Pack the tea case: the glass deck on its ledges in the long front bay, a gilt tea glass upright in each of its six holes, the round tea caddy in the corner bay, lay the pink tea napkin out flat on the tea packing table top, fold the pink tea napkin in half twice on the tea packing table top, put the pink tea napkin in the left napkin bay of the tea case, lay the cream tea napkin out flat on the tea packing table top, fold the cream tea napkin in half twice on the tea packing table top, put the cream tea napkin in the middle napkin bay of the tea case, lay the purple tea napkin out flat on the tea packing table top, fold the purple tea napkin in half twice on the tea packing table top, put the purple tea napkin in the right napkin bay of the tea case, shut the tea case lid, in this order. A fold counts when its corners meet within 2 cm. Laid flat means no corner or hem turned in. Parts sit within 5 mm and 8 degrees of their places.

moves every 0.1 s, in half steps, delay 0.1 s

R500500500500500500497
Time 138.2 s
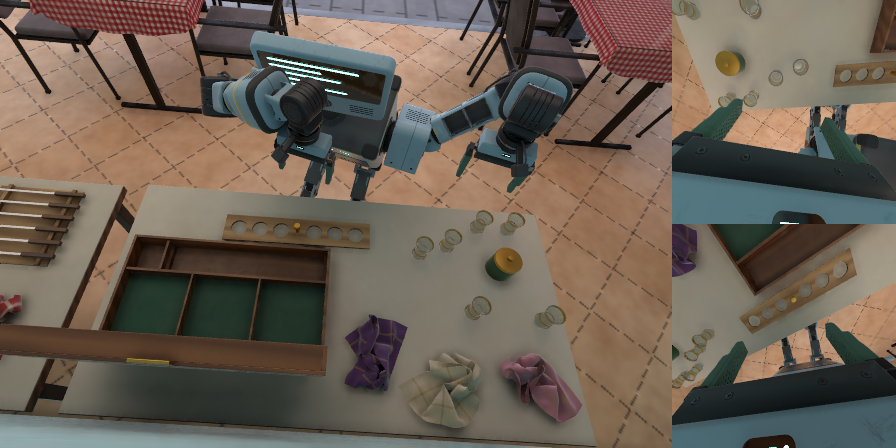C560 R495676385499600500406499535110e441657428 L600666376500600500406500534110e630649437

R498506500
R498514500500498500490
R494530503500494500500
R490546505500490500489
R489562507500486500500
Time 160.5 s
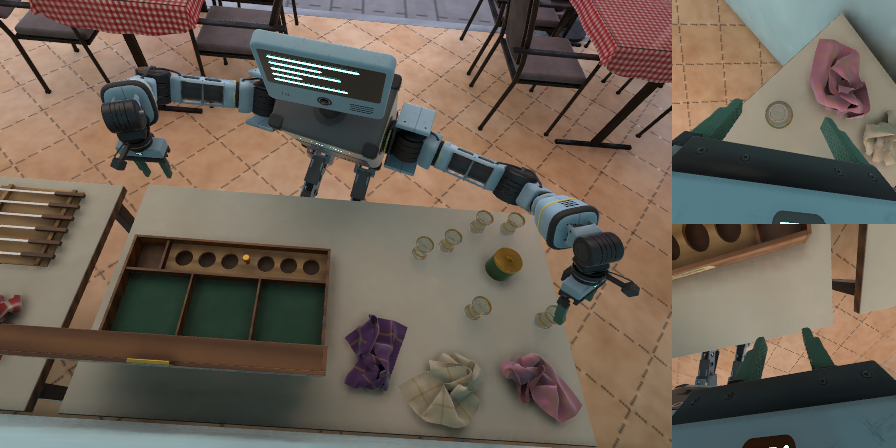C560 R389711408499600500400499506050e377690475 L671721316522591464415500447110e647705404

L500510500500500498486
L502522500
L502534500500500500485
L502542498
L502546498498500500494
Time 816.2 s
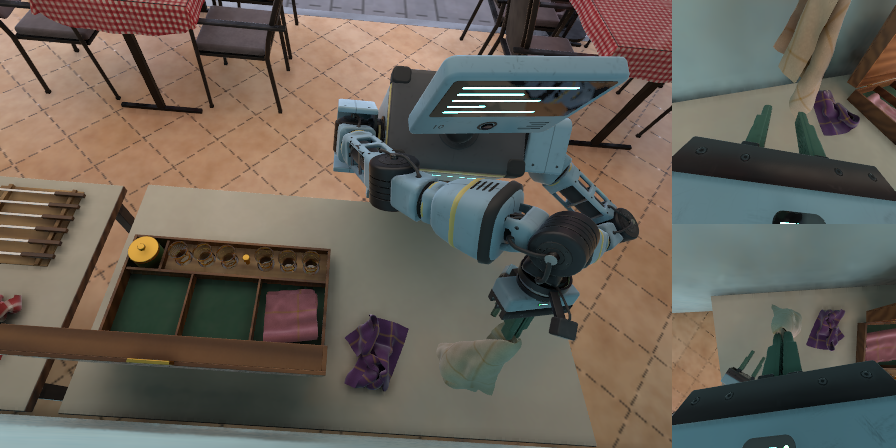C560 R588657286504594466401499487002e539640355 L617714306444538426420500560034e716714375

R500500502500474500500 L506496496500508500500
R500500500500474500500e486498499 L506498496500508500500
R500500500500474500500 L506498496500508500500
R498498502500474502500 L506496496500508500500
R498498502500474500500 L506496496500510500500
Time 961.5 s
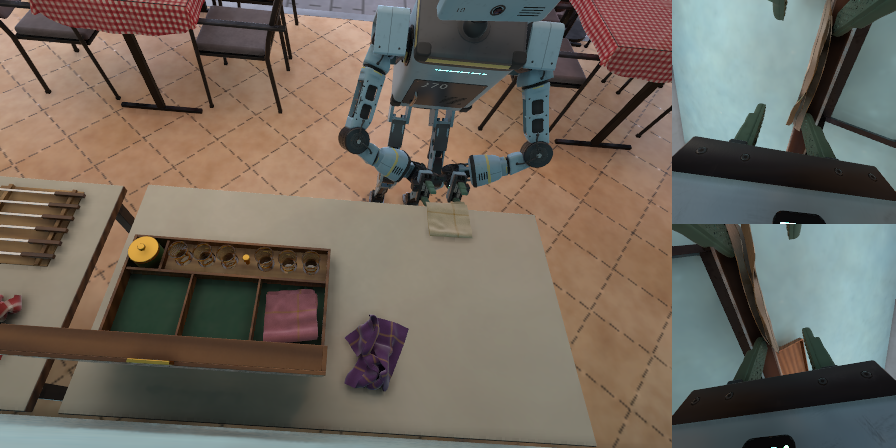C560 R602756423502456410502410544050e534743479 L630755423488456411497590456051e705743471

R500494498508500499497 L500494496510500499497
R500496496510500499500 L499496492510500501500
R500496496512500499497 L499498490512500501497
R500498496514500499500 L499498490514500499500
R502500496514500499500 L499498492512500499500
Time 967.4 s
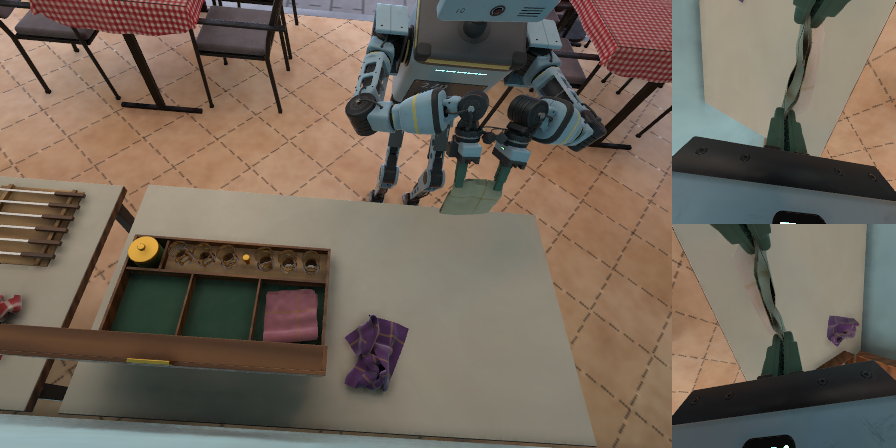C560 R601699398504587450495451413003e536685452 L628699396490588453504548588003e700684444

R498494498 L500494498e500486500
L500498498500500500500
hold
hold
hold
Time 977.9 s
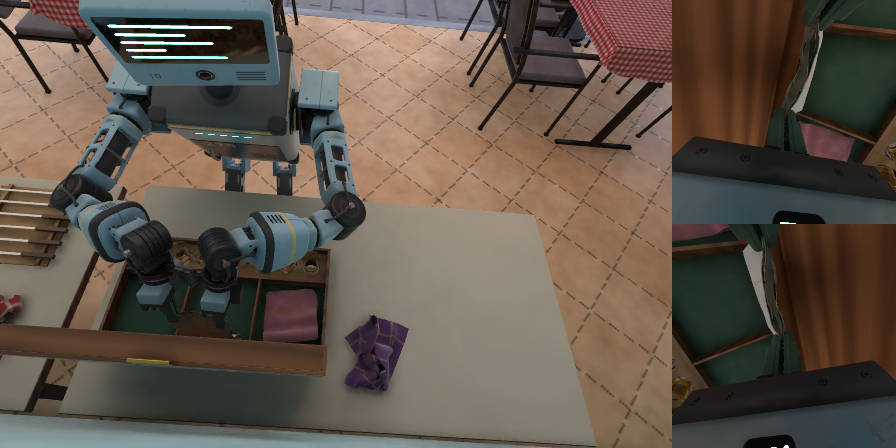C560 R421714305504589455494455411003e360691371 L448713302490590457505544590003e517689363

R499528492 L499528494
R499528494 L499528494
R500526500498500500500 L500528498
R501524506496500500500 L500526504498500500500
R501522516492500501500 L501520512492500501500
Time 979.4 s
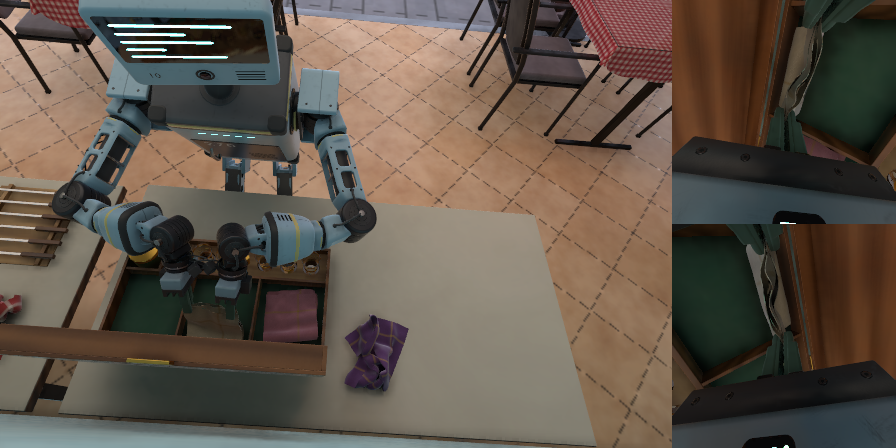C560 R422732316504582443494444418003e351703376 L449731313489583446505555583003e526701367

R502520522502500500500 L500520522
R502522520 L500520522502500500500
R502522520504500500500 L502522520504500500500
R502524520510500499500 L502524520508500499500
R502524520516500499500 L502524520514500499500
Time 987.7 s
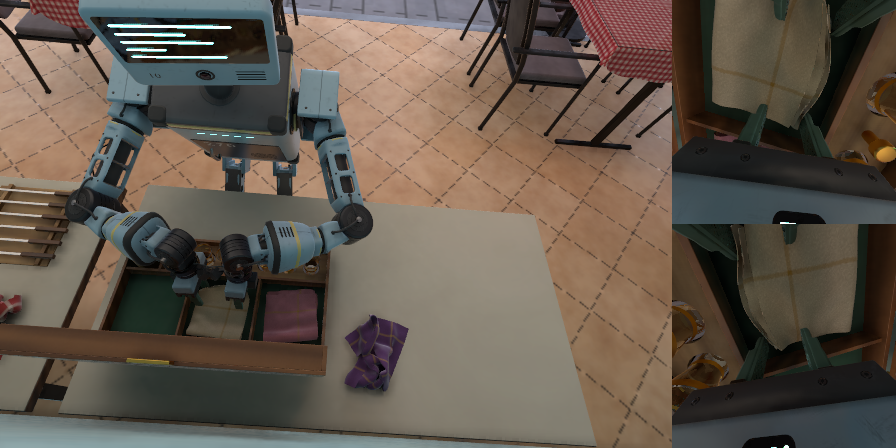C560 R423749332506598480494480402046e353712378 L450749330491598482505519598046e525709369

R500488500 L500488500
R502478502 L500480498
R502470502 L502470498
R502462502 L502460500
R500458502 L502456502
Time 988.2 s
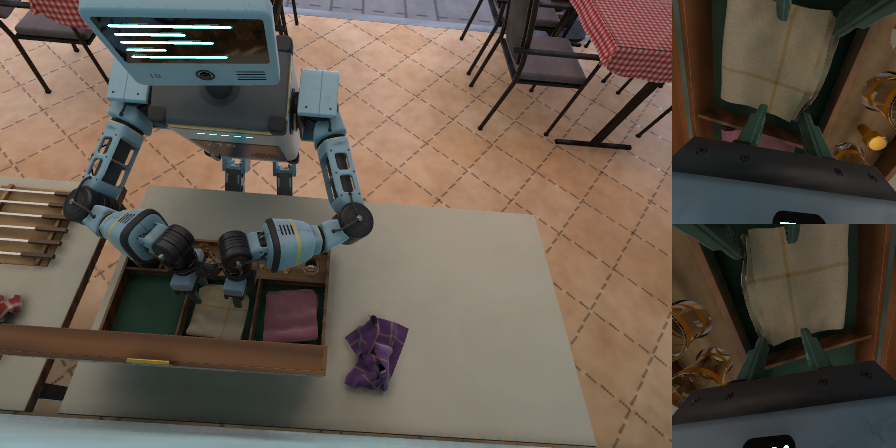C560 R423743332506598479494480402046e354709376 L450742329491598482505519598046e525706368

R500460500 L500458502
R500466500 L500466500
R500476498 L500476498
R500486498 L500486500
R500494500 L500492500
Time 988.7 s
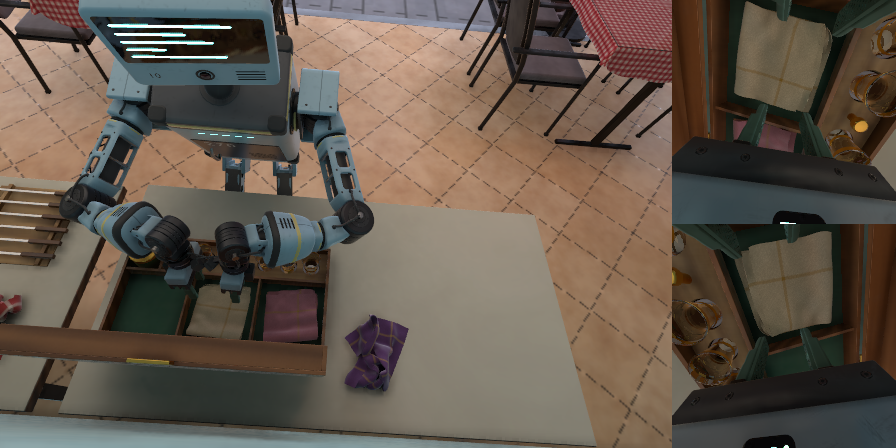C560 R423735332506598480494480402046e354705375 L450734330491598482505519598046e524702367

hold
R500500500 L500500500
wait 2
L500504502
L500508502502500500503
L500516504504500500500
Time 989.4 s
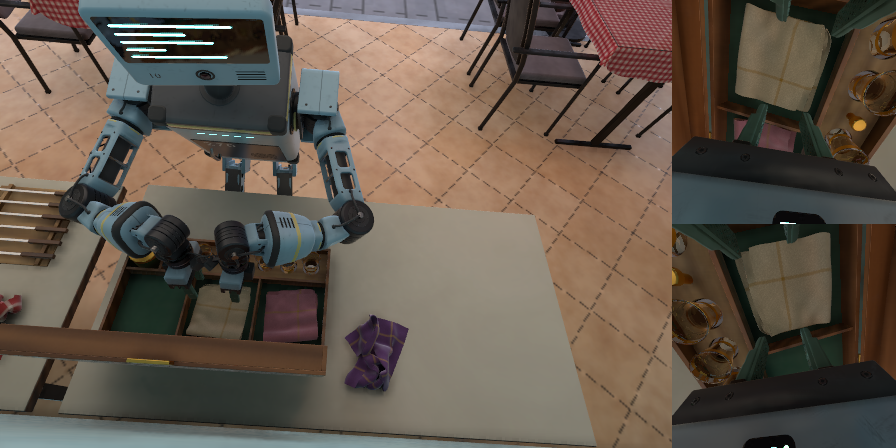C560 R423734332506598480494480402046e354705375 L450734330491598482505519598046e524702367

L499522506506500499495
L499526508508500499500
L499528510508500499492
L499530510508500499500e500508502
L499530510508500499500
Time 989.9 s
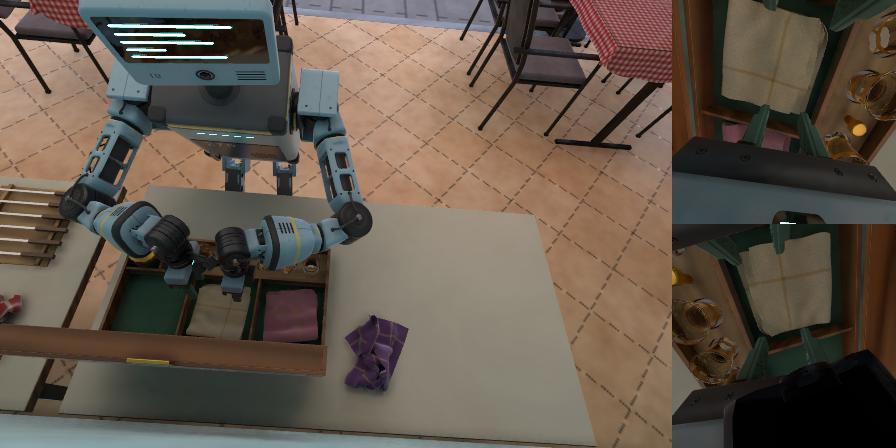C560 R423734332506598480494480402046e354705375 L450740332492599488505512599040e524705368

L501532508508500499500
L501532506506500499500
L500528504
L500522502502500500503
L500516502
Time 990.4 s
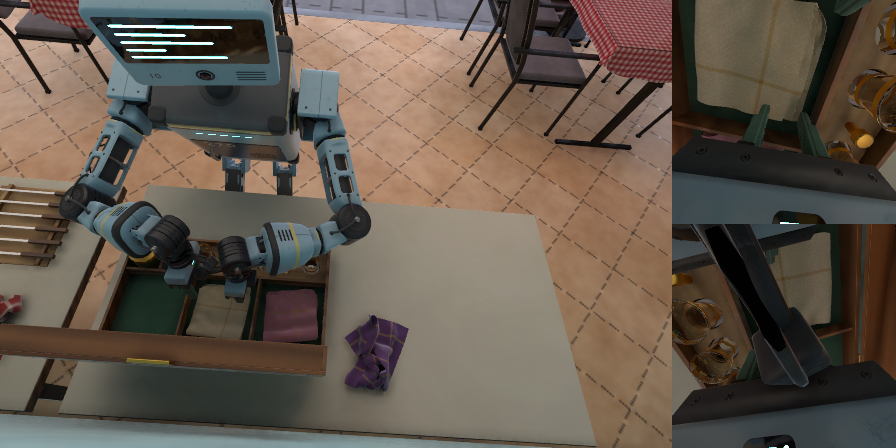C560 R423734332506598480494480402046e354705375 L450748333492599493505507600040e524708368

L500510500500500500495
hold
hold
hold
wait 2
L500504500
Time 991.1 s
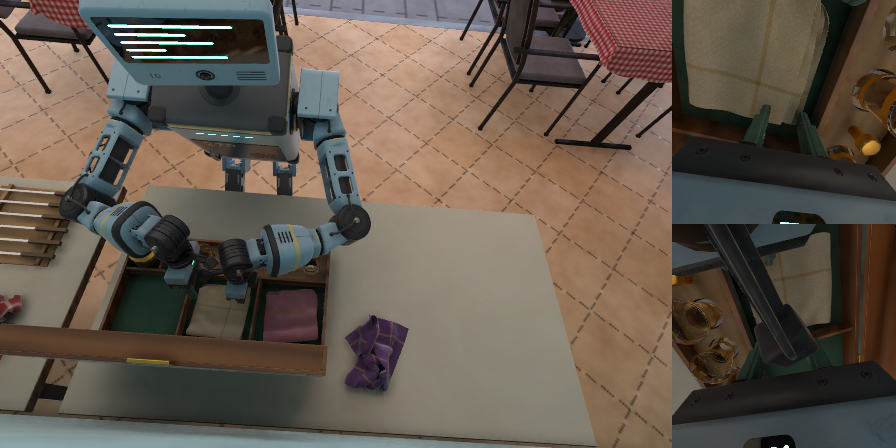C560 R423734332506598480494480402046e354705375 L450750334492600494505507600038e524709369

L500510500
L500514502
L500514502
L498512502
hold
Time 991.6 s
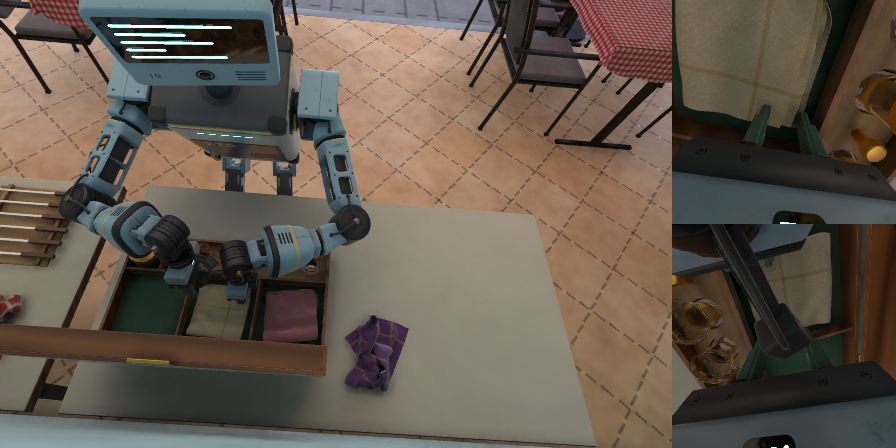C560 R423734332506598479494480402046e355705375 L450753334492600494505507600038e524711369

hold
L500506500
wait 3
L500504500
L500504502500500500495
L500504504
L500506504500500500493
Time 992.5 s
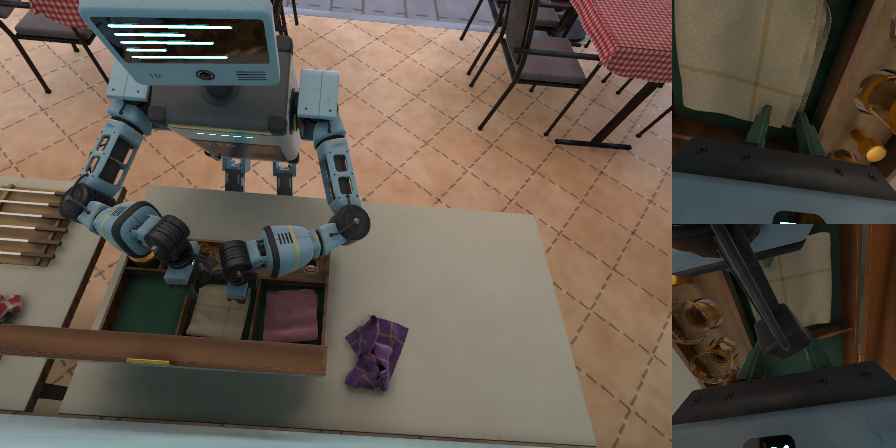C560 R423734332506598480494480402046e354705375 L450753334493600494505507600033e524711369

L500506504
L501504506500500500497
L501506506
L500506504
hold
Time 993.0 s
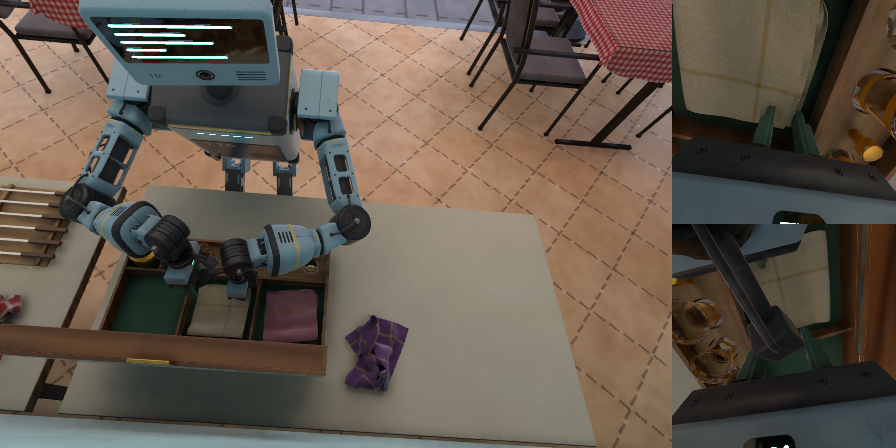C560 R423734332506598479494480402046e354705375 L450753335492600493505507600025e524711369

hold
hold
L500504502500500500505
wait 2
L500506502500500500495
hold
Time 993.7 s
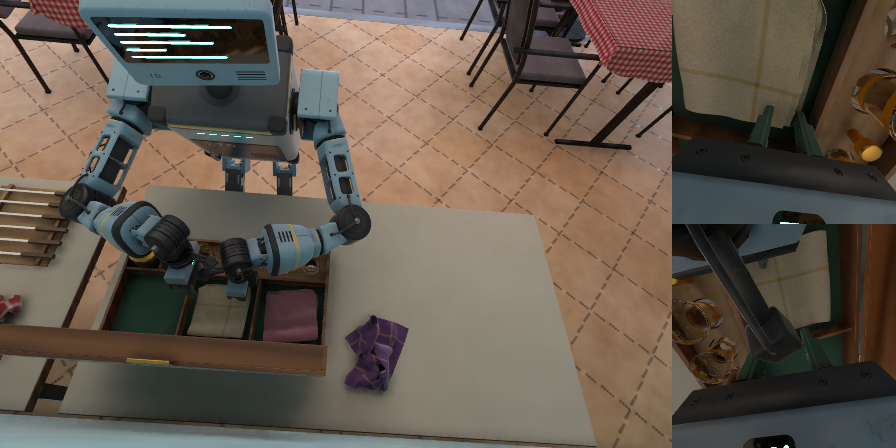C560 R423734332506598480494480402046e354705375 L450753335492599493506507600029e524711370

hold
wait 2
L500500500
L500494500
L500482498502500500505
L500470498502500500504
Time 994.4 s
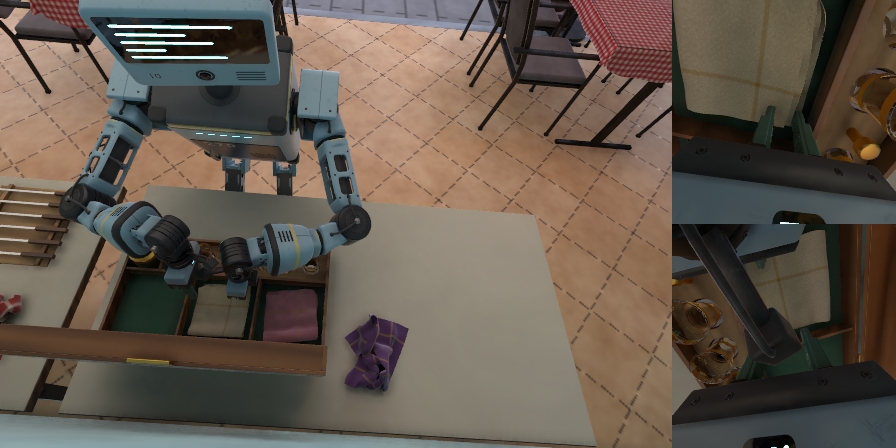C560 R423734332506598480494480402046e354705375 L450751335493600494506507600029e524710369

L500462498498500502500
L502458496496500500504
L503456494496498500500
L501458492494500501503
L501462492494500501500
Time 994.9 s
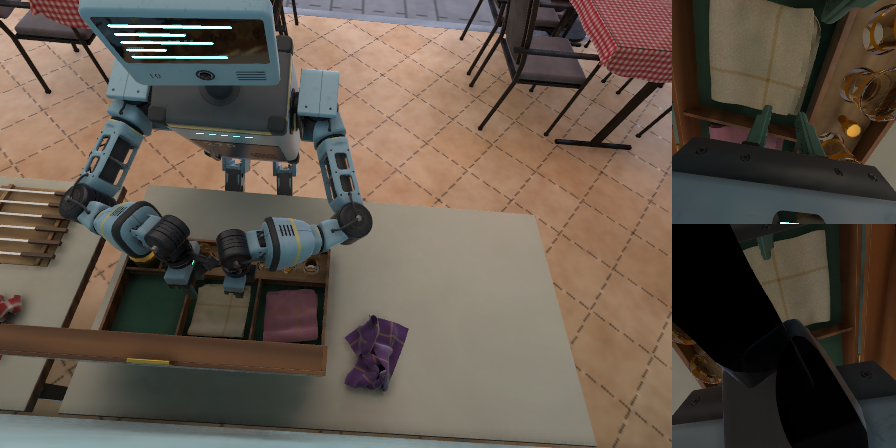C560 R423734332506598480494480402046e354705375 L450741334492599491505509599036e524706368

L501468494494500501500
L499476494
L500486496498500500500
hold
L502498500500500500505
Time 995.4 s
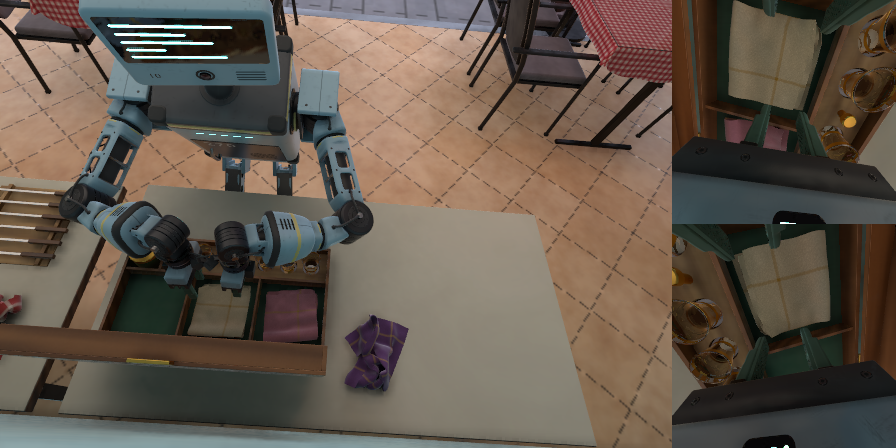C560 R423734332506598480494480402046e354705375 L451734333492599487505513599036e524702367

L502500500
hold
L500502500500500500497
hold
hold
hold
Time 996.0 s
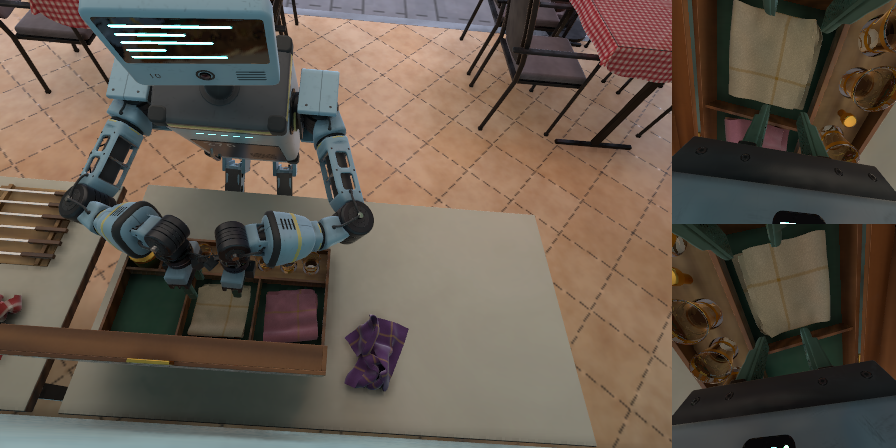C560 R423734332506598480494480402046e354705375 L451734332492599487505513599038e524702367

L500502500
L498506500
L500514502502500500500
L500522504504500500497
L500528504504500500507
L498530504504500500500
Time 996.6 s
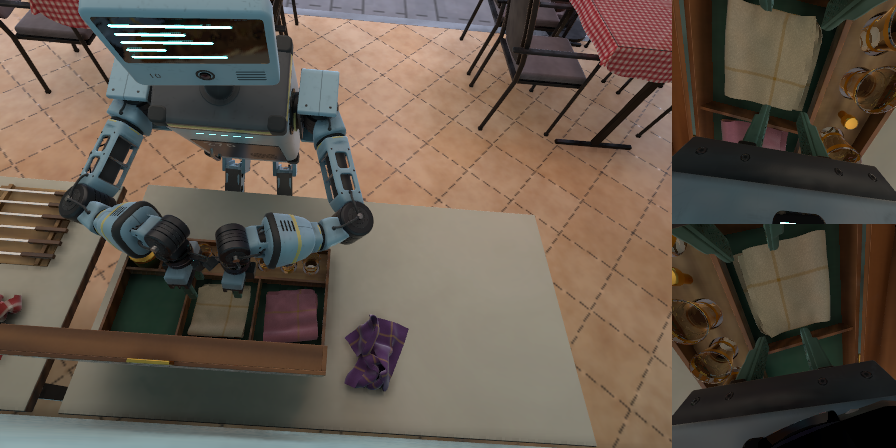C560 R423734332506598480494480402046e354705375 L451738333492599489505511599035e524705368

L498530504506500499500
L499532506506500499500
L499530506504500500500
L498530504502500500503
L500528502502500500500
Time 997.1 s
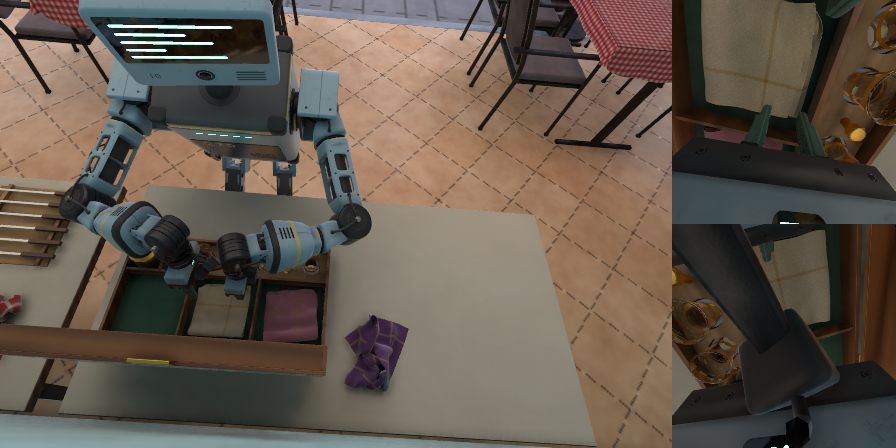C560 R423734332506598480494480402046e354705375 L450746334492599493505507600038e524709369

L500524500500500500496
L500516498500500500500
L500510500
hold
hold
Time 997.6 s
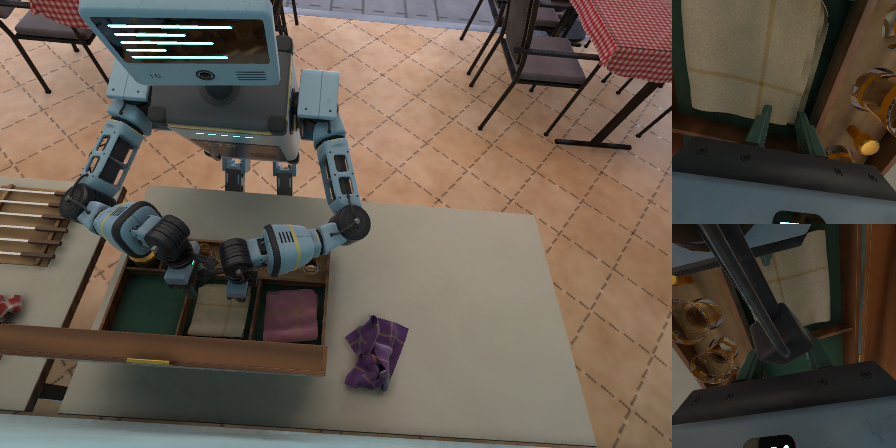C560 R423734332506598480494480402046e354705375 L450751334492600494505506600034e524711369

L500500500
hold
L500502500
L500504500
L500508500
L500510500
L500510500
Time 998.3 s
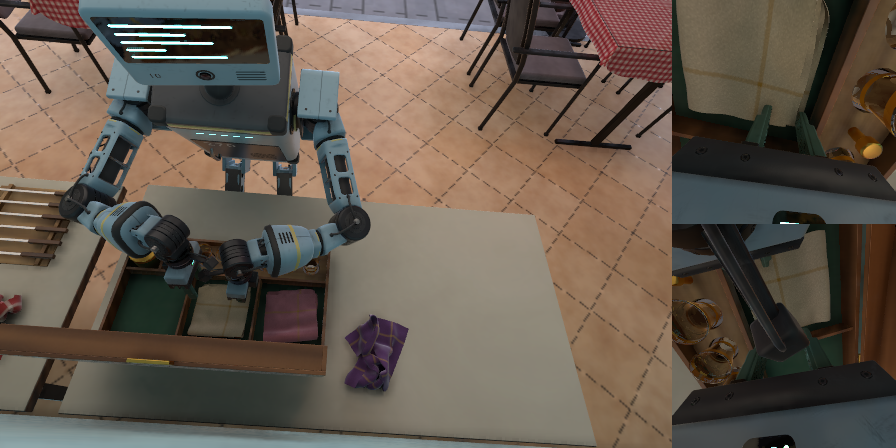C560 R423734332506598480494480402046e354705375 L450753334492600494505506600034e524712370

L500508500
L500506500
hold
L500504500
hold
L500504500500500500494
L500502502
L500504504500500500490
L501504506498500500490
hold
